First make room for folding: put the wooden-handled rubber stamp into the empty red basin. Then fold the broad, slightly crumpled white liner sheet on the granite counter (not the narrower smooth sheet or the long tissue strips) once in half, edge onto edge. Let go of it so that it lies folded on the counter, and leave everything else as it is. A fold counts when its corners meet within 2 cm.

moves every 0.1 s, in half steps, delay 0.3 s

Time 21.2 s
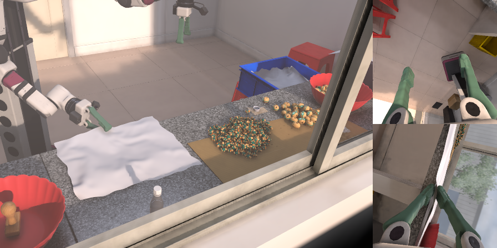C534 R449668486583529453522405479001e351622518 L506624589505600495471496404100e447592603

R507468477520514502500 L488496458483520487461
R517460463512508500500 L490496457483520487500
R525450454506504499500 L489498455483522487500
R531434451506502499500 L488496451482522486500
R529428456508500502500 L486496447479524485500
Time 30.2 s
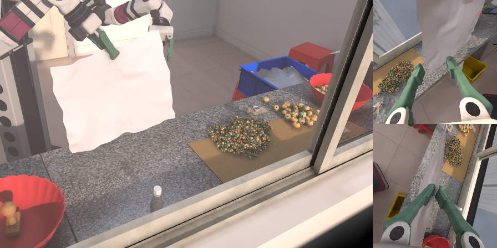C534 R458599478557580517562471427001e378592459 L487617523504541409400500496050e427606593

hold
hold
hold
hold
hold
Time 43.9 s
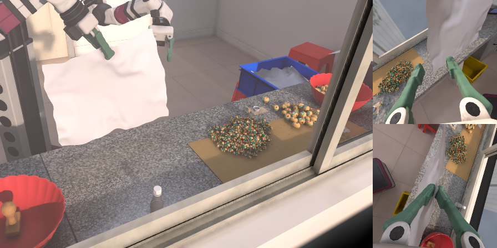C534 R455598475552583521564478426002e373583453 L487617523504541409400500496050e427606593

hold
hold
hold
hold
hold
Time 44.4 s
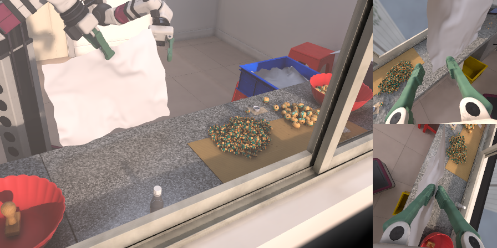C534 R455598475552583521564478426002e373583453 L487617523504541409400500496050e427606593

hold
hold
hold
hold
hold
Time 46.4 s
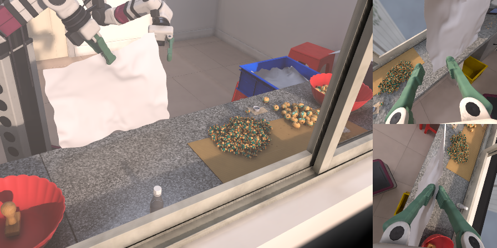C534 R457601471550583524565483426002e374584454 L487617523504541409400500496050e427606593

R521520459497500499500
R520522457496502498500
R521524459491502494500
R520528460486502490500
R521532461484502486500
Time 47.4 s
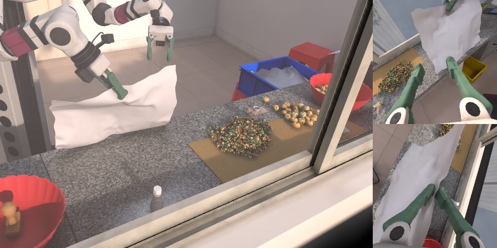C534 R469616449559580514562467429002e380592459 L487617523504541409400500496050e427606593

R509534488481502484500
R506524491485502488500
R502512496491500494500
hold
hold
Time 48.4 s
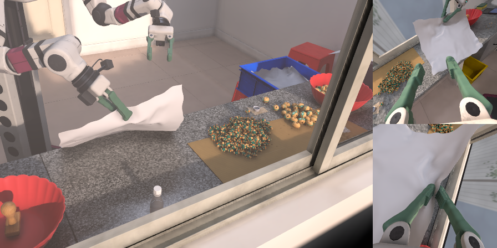C534 R472627444570571500555446436002e377601467 L487617523504541409400500496050e427606593

hold
hold
hold
hold
hold
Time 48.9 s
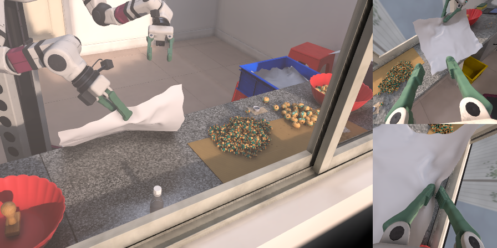C534 R472627444570571500555446436002e377601467 L487617523504541409400500496050e427606593

hold
hold
L500502500
Re498504497 L500508500e500506500
Re499508494 L500512500e500514500
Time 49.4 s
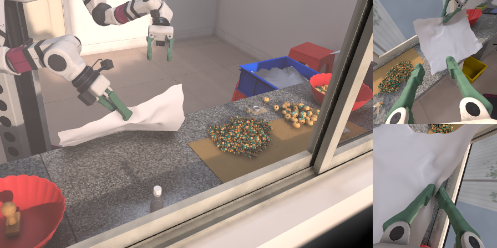C534 R472627444570571500555446436002e377601467 L487617523504541409400500496050e427606593

R500498500e499512491 L500516500e502520499
Re498512489 L500520500e502522499
R500498500e500514488 L500526500e500526500
Re499516487 L500530500e500530500
Re499518484 L500534500e500534500
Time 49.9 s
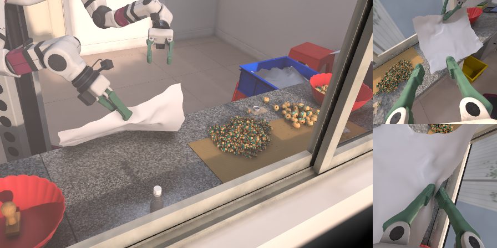C534 R472627444570571499554446436002e377603466 L487620523504541409400500496050e427609593

Re501518483 L500536500e500538500
Re501518483 L500538500e500540500
Re501518483 L500540500e500540500
R500498500e501516483 L500542500e500540500
Re501516483 L498542501e500540500
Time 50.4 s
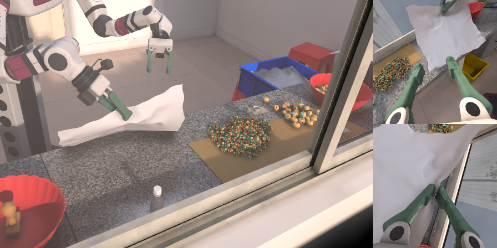C534 R472627444570571499554446436002e377608461 L487631523504541409400500496050e427620593

Re502516485 L498542501e500540500
Re502516485 L500542500e500540500
Re502516485 L500542500e501540502
Re502514485 L501540502e501540502
R500500500e503514486 L501538502e500540500
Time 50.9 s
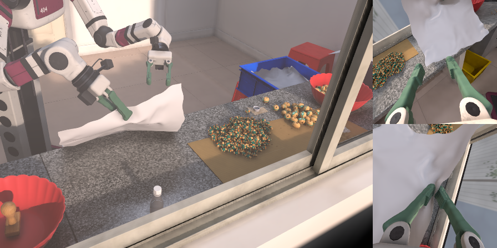C534 R472626444570571499554446436002e378613456 L487643523503541409400500496050e427631593

Re503514486 L500534500e502540499
Re503512489 L500530500e502536499
Re502510492 L500526500e500528500
Re501508494 L500522500e500522500
R500502500e501508494 L498518501e500518500
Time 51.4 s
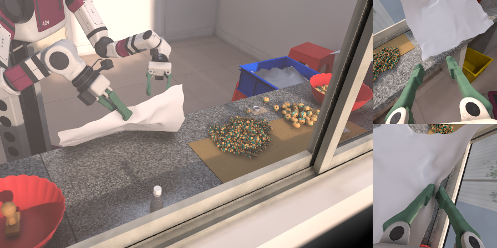C534 R472626444570571499554446436002e379617453 L487653523504541409400500496050e427642593

Re501506497 L498514501e500514500
L500510500e500508500
Le500504500
hold
hold
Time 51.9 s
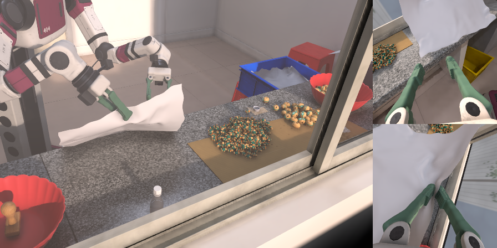C534 R472627444570571499555446436002e379618451 L487658523504541409400500496050e427647593

hold
hold
hold
hold
hold
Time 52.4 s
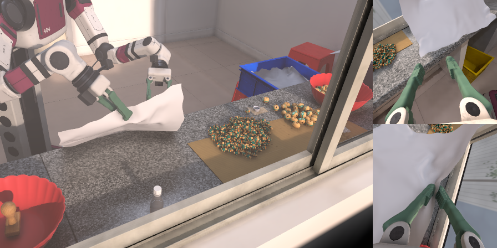C534 R472627444570571499555446436002e379618451 L487658523504541409400500496050e427647593

hold
hold
hold
hold
hold
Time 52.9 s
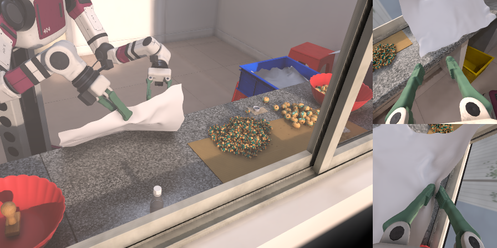C534 R472627444570571500555446436002e379618451 L487658523504541409400500496050e427647593

hold
hold
hold
hold
hold
hold
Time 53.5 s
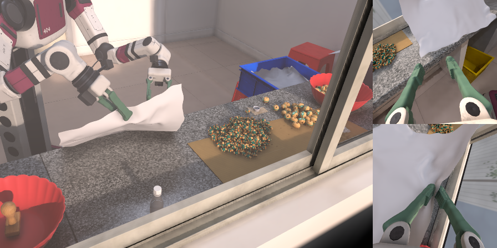C534 R472627444570571500555446436002e379618451 L487658523504541409400500496050e427647593

hold
hold
hold
hold
hold
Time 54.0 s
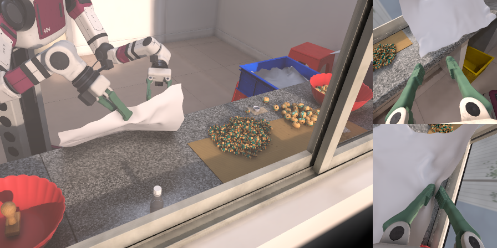C534 R472627444570571500555446436002e379618451 L487658523504541409400500496050e427647593

hold
hold
hold
hold
hold
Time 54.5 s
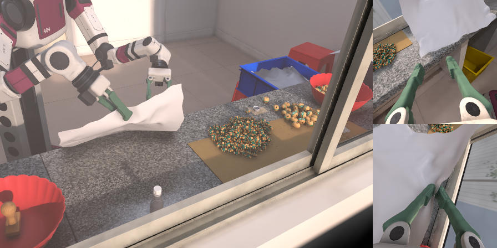C534 R472627444570571500555446436002e379618451 L487658523504541409400500496050e427647593

hold
hold
hold
hold
hold
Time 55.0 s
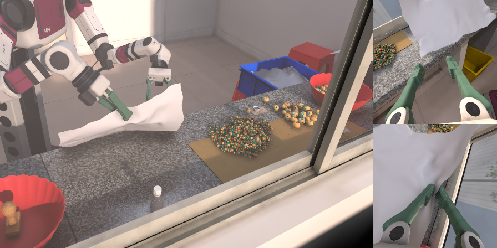C534 R472627444570571500555446436002e379618451 L487658523504541409400500496050e427647593

hold
hold
hold
hold
hold
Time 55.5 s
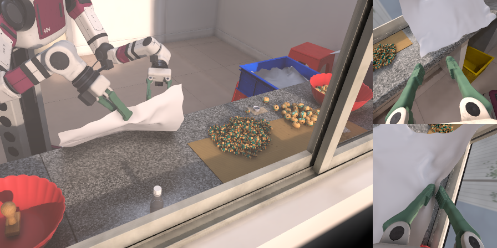C534 R472627444570571500555446436002e379618451 L487658523504541409400500496050e427647593

hold
hold
hold
hold
hold
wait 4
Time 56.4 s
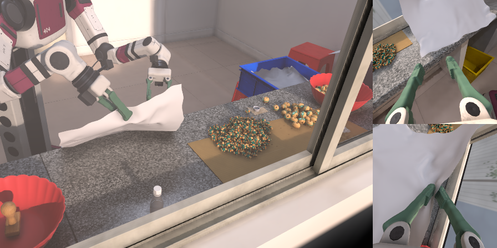C534 R472627444570571500555446436002e379618451 L487658523504541409400500496050e427647593

hold
hold
hold
hold
hold
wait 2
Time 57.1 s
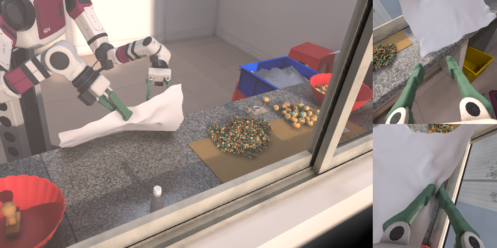C534 R472627444570571500555446436002e379618451 L487658523504541409400500496050e427647593

hold
hold
hold
hold
hold
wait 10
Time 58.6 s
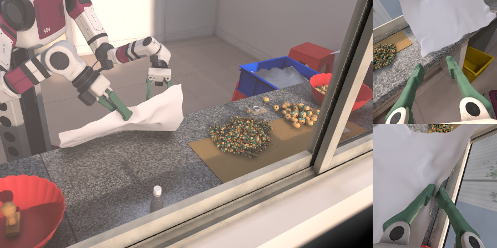C534 R472627444570571499555446436002e379618451 L487658523504541409400500496050e427647593

hold
hold
hold
hold
hold
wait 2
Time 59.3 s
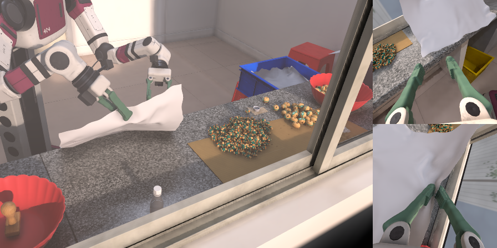C534 R472627444570571499555446436002e379618451 L487658523504541409400500496050e427647593

hold
hold
hold
hold
hold
hold
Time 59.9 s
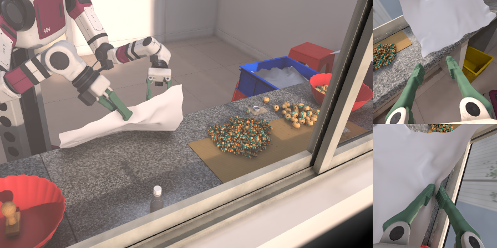C534 R472627444570571500555446436002e379618451 L487658523504541409400500496050e427647593

hold
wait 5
R514504500503498501500 L503500482500502500505
R529508501504498502500 L507500463
R534510502504496502500 L512500450500504500500
R534510502504496502500 L511500446
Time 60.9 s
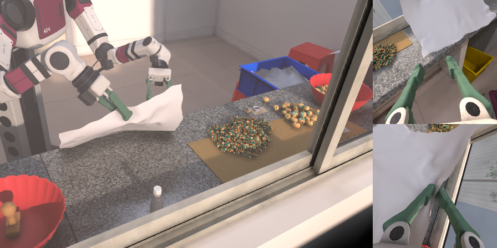C534 R472627444570571500555446436002e381619452 L487658523503541409400500496050e428646592

R533510501504496502500 L508498445502502499500
R532508502503496505500 L510496447502502499500
R532508502503498505500 L509498454500502500500
R530508503504498502500 L509500466500502500500
R518504503 L506500482
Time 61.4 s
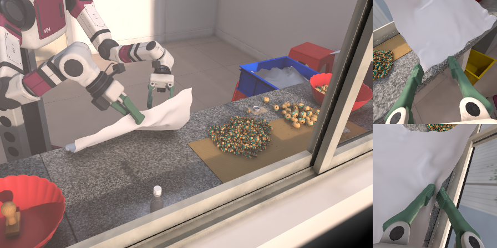C534 R481630444568573506559451436002e394621458 L489658508500541409400500500055e434636585

hold
hold
hold
R500500500
hold
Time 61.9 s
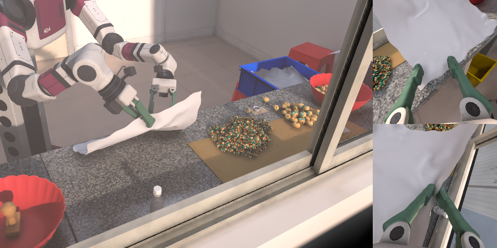C534 R487631445566574509561453436002e399621460 L491658502499541409400500501055e437632583

hold
hold
L515502493500492500481
L530508488500484500500
L530516488500484500500
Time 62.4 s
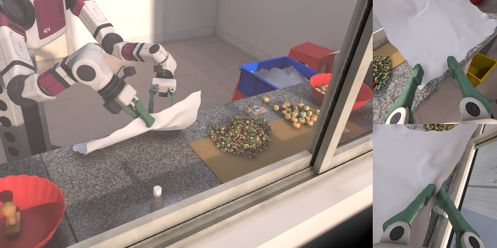C534 R486631445567574509561453436002e399621460 L491658502499541409400500501055e437632583

L524522492499488498500
L512528497
L504530500
L503518501502498499500
hold
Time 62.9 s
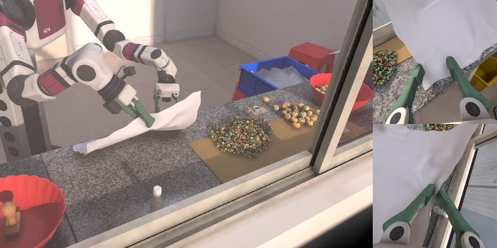C534 R486631445567574508561453436002e399621460 L497662500509540409400500490047e439628581

hold
hold
hold
L500504500
L500508500
L500508500
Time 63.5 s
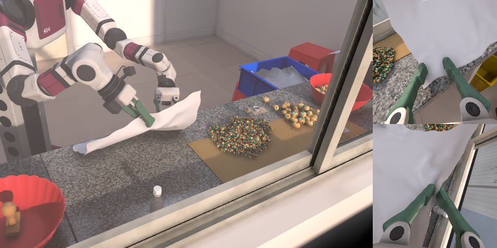C534 R486631445567574509561453436002e399621460 L497665500510541409401501489036e440626580

L500508500
L498508501
L498508501
L498512501e517472494
L500500500e498504501
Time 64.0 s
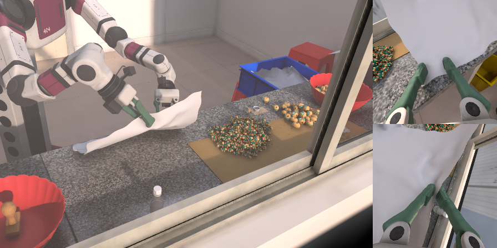C534 R486631445567574509561453436002e399621460 L497667499510541409401501489036e442623580

Le489522505
hold
hold
hold
hold
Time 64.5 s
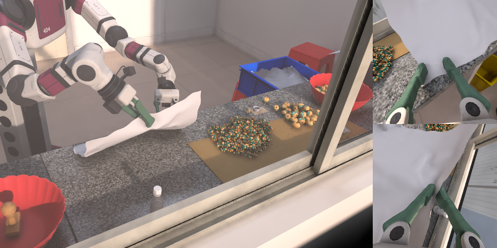C534 R487631445566574509561453436002e399621460 L497667499510541409401501489036e442623580

hold
hold
R488496507495504496500 L499502503499500503500
R473492514490508492500 L498504501
R467492518488510489500 L494504494
R468496520488510489500 L490504487
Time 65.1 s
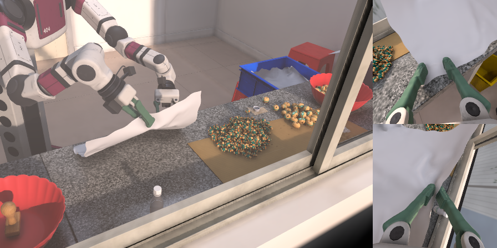C534 R485631445567574507559451436002e398622460 L497667499510541409401500489036e442623580

R471502522486510490500 L488504484500502500500
R475508525485508488500 L487504482
R477514531482508486500 L487504482
R477518535479508485500 L488502484e505480485
R479522534479508485500 Le507480489
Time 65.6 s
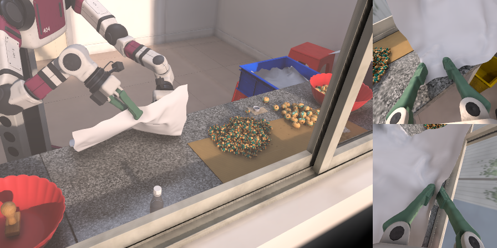C534 R477630451575565491547437438002e386631461 L495667496509540409400500490036e442620578

R481524533479508485500
R482526532478508488500
R485526528480506491500
R486530527482506490500
R487532525484506489500 L499504498
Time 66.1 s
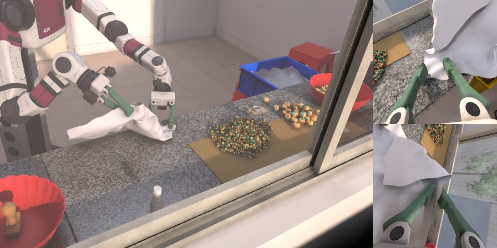C534 R471634460582552475534421449002e383647475 L493667494509540409400500490036e442617576

R489534523482504490500
R491534524483504492500
R492532521484504493500
R494528518487502494500
R497518511492500495500
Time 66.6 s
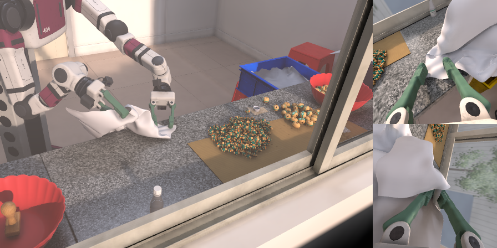C534 R467642467585538463523411461002e379660502 L493667494509540409400500490036e443616576

R502510503497500499500
R503506501
hold
hold
hold
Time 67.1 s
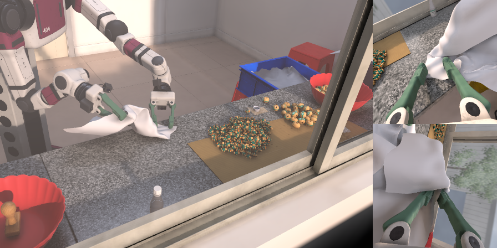C534 R465646470585532459519407468002e375663516 L493667494509540409400500490036e443616576

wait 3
R508492490507498503500
R513480480514496508500
R516470473519496512500
R516466473519496512500
R515466472519494512500
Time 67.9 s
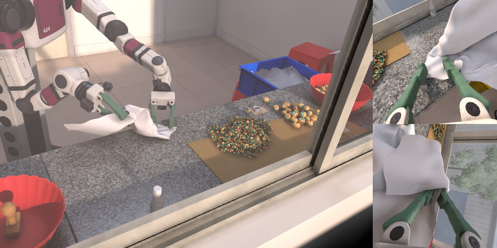C534 R467644468585536462522410463002e377662508 L493667494509540409400500490036e442616576

R517468471520494513500
R519472470520494513500
R519478470520494513500
R519482470519492512500
R520484471517492513500
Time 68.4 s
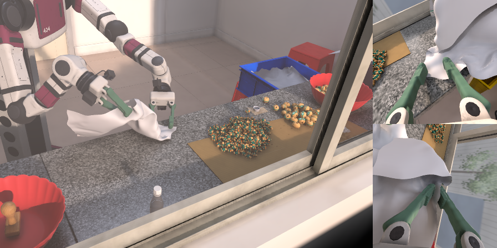C534 R471635460582552474534421449002e383650479 L493667494509540409400500490036e442616576

R520484471517492513500
R519486470519492512500
R517490471516494511500
R515494474514494510500
R515496474511494507500 L499504503
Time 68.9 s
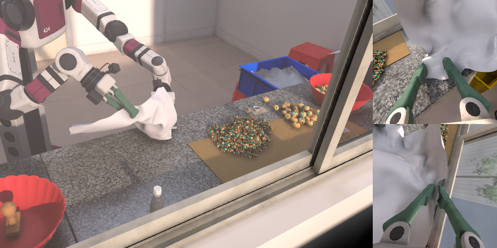C534 R476630452576565490547436439002e385632461 L493667494509540409400500490036e442617576

R515496472509494506500
R514500470507494507500
R514502470507496507500
R514502473507496507500
R511502477506496506500
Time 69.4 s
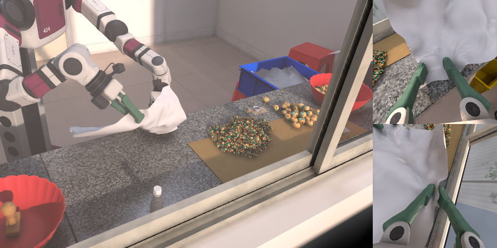C534 R480629444570571502555447436002e390622457 L493667494509540409400500490036e443616576

R506500487502498503500
R501500494
R498498497498500501500
R499498498
hold
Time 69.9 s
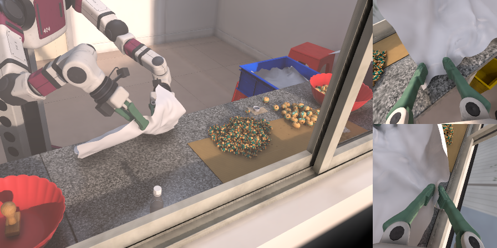C534 R483630440567574508559453435002e395618457 L493667494509540409400500490036e443616576

hold
hold
R499500498
hold
hold
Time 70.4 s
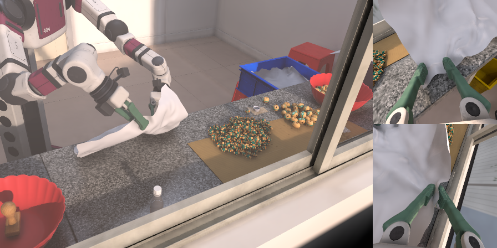C534 R483630439567574508560453435002e395618457 L493667494509540409400500490036e443616576

hold
L505490504501502502500e483544511
L507478507e474562516
L504470514500502500500e477550516
L497468521500504500500
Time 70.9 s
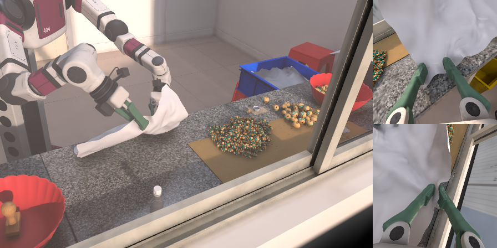C534 R483630439567574507560453435002e395618457 L493666494508540409400500491036e441620577

L490470530500508500500
L487474536500510500500
L488478533500508500500
L489482528499508498500
L493488516
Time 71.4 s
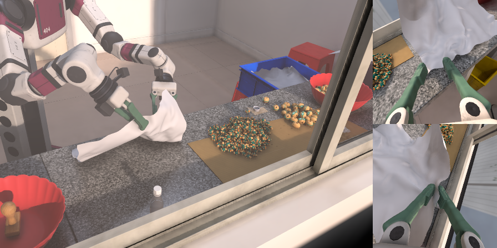C534 R483630439567574507560453435002e395618457 L492658501503541409400499496036e436631582

hold
hold
hold
hold
hold
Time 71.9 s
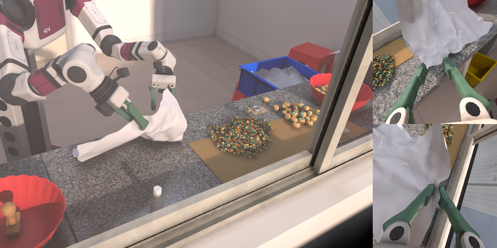C534 R483630439567574507560453435002e395618457 L491655505500541409400500500036e435634584

hold
hold
hold
hold
hold
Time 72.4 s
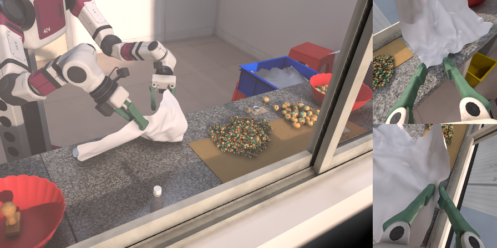C534 R483630439567574507560453435002e395618457 L491655505500541409400500500036e436634584

hold
hold
hold
hold
hold
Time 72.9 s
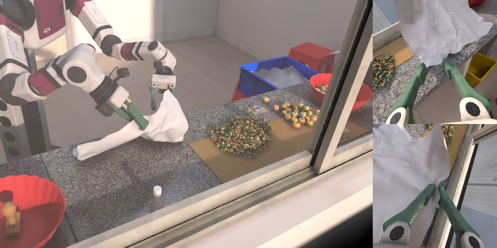C534 R483630439567574507560453435002e395618457 L491655505500541409400500500036e436634584

hold
hold
hold
hold
hold
